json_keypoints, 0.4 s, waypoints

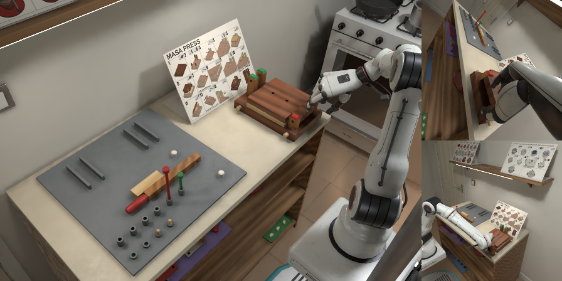R 451 -347 99, 30 3 -95, 57 79 20, 42, tips 21 23 176, 21 112 178, 9 62 106, -14 57 94, -30 55 85. Base. Camera -72 761 1070, 51 -50 -71, -70 -72 1
{"arm": {"points": [414.4, -350.0, 212.8, 432.8, -371.7, 92.1, 468.7, -322.3, 104.9], "thumb": [21.5, 23.1, 176.5], "index": [20.8, 111.8, 177.8], "middle": [8.6, 61.9, 105.5], "ring": [-14.1, 56.6, 93.9], "little": [-30.2, 55.3, 84.7]}, "base": [0.0, 0.0, 0.000]}

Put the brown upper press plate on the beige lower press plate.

{"arm": {"points": [415.6, -349.0, 206.4, 435.1, -368.3, 86.5, 466.3, -325.5, 96.8], "thumb": [21.5, 29.8, 176.5], "index": [21.1, 106.9, 177.8], "middle": [8.7, 61.9, 105.4], "ring": [-14.2, 56.7, 93.9], "little": [-29.9, 55.3, 84.5]}, "base": [0.1, -0.1, 0.000]}
